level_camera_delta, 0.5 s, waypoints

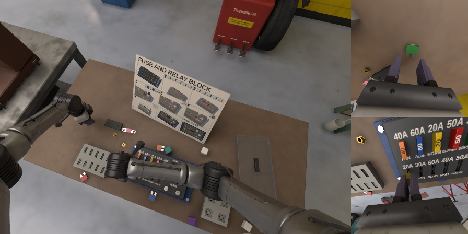R -184 728 47, 0 100 0, 95 0 -32, 8. L -431 774 295, 0 100 0, -46 0 89, 38. Base. Head -11 69. Camera 1660, 0 93 36, 100 0 0

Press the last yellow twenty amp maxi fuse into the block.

R500500500500500500492 L500502500500500500500 B500500500 E500500
